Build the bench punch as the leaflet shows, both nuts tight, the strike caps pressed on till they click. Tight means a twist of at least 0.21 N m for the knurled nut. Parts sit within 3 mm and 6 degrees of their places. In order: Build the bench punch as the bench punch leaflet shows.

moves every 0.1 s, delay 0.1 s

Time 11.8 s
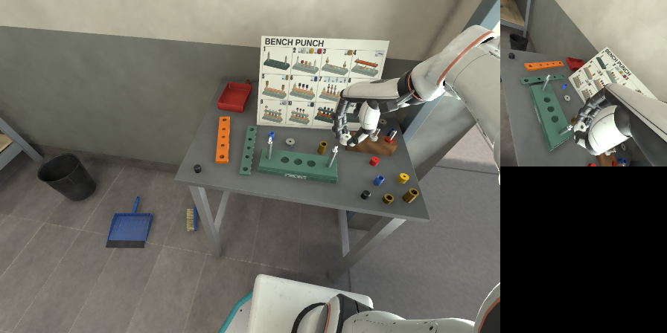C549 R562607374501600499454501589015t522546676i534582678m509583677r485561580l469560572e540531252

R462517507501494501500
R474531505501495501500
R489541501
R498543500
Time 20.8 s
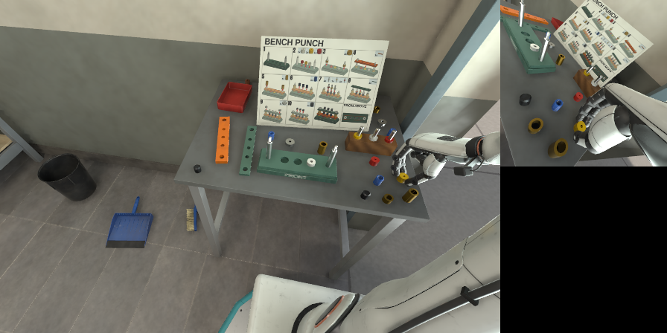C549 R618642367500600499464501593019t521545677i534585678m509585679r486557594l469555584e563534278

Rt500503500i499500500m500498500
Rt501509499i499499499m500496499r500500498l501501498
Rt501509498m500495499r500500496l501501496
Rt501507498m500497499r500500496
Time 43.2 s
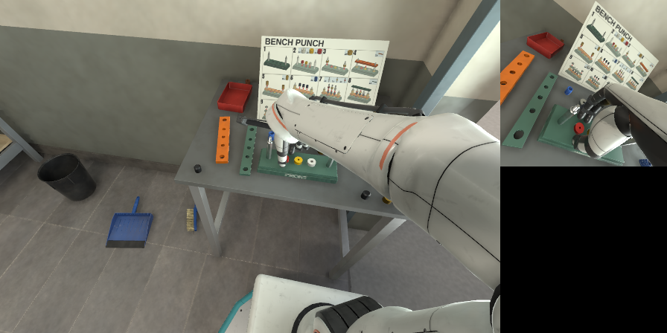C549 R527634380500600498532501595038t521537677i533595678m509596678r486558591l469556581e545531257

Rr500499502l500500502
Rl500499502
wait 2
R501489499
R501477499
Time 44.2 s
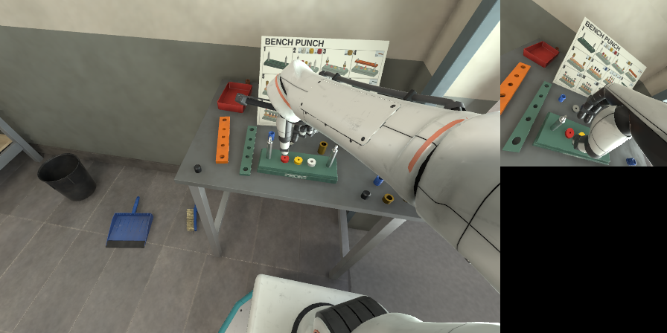C549 R527618380500600499534501594038t521537677i533595678m509597678r486557594l470555584e547531251

R521471490500503500500
R534486484499504500500
R542497481499504500500
R544501481500505500500
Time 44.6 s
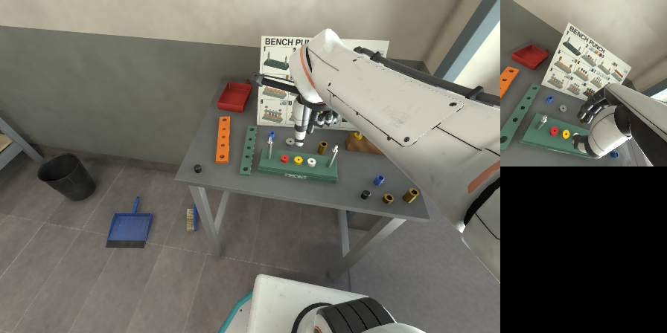C549 R540608374499600499539501592038t521537677i533595678m509597678r486557594l470555584e548533240

R543501481500505500500
R543501480499504499500
R543502480499504499500
R544502480500505499500
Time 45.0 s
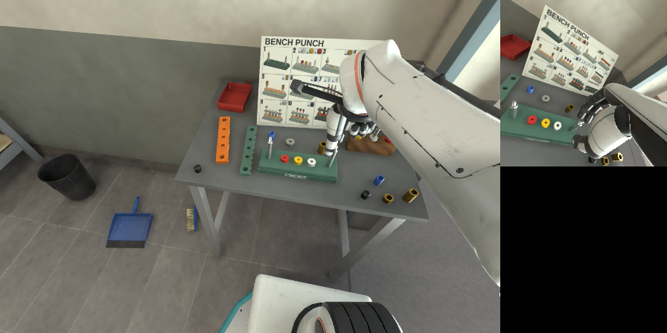C549 R559608366498600499544502590038t521537677i533595678m509597678r486557594l470555584e542536232

R543501480500505498500
R543502480499505498500
R543502480499504499500
R544504480500504499500
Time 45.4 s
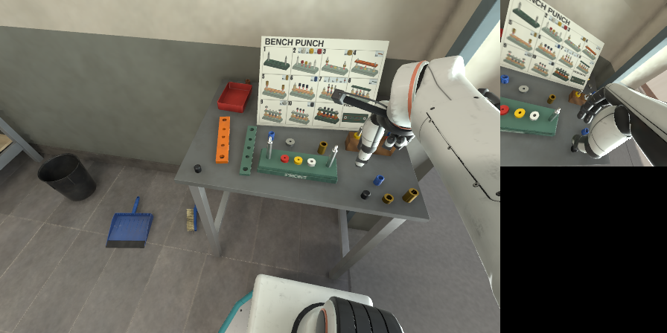C549 R575609359498600499550501587038t521537677i533595678m509597678r486557594l470555584e536537229

R542511482500504499500
R538520484499503499500
R533529486
R528536488
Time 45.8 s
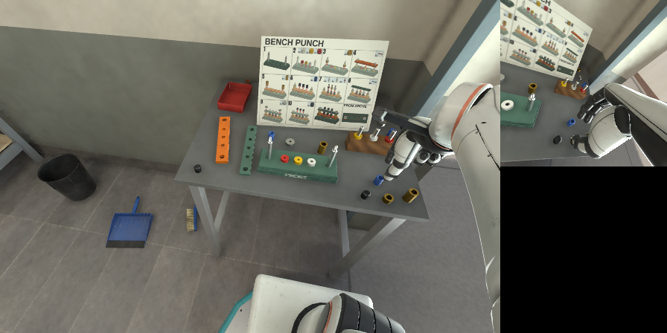C549 R594617351498600499553502585038t521537677i533595678m509597678r486557594l470555584e527537234

R521541491
R515543494
R508538497
R503532499
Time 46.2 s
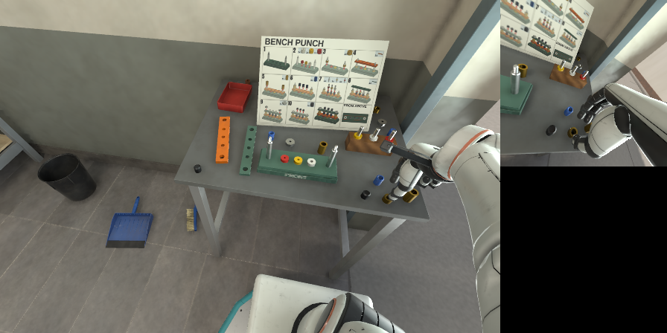C549 R601634348498600499553502585038t521537677i533595678m509597678r486557594l470555584e529534241

R500523500
R499515500
R499506500
hold
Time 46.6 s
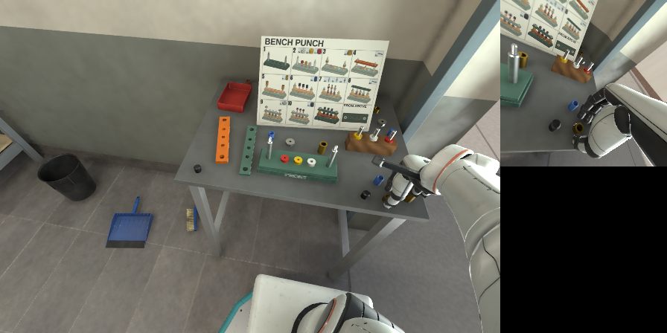C549 R601641348499600499553502585038t521537677i533595678m509597678r486557594l470555584e530533244

hold
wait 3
R500502500t500504500i501497500m500496500
R500503500t500507500i501495500m500494500
Ri500495500m500494500
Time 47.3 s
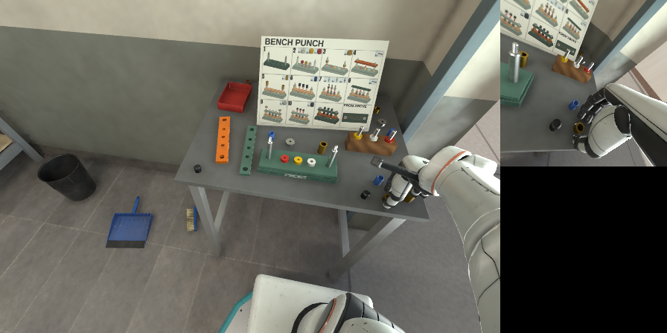C549 R601642348499600499553501585037t521538677i533595678m509596678r486557594l470555584e531533244

Rt500506500i500494500m500494500
Rt500505500i500494500m500494500
Rt500505500i500494500m500494500
Rt500506500i500494500m500494500
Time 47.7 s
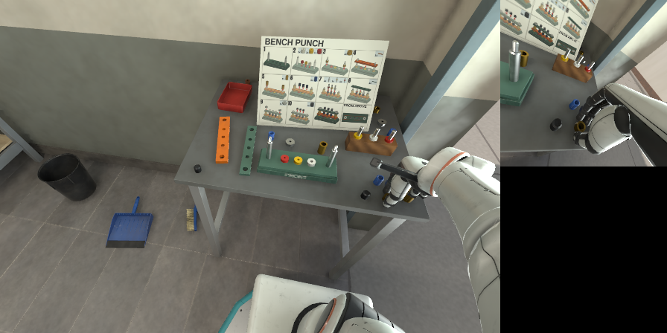C549 R601642348499600499553501585021t521545677i534587678m509588679r486557594l470555584e531533244

Rt500504498i499498499m500498498
Rt501509497i499497498m499496497r500500497l501501498
Rt501514496i499495498m499495497r500500496l501501496
Rt501514496i499494498m499494498r500500496
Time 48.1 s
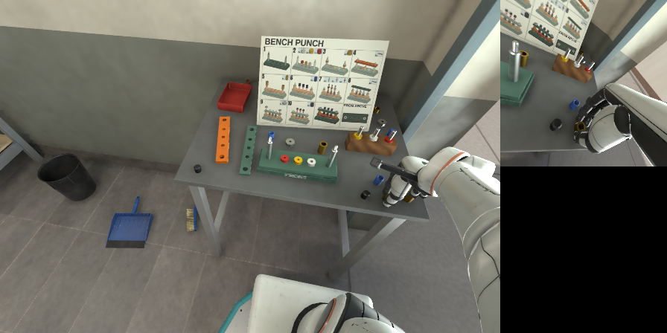C549 R601642348499600499553501585018t521546677i534585678m509586678r486557594l470556584e531533244

Rm500494498r500500496l501501496
Rm500493497r500500496l501501497
Ri499493498r500500496l500501497
R500498500r500501496l500500497
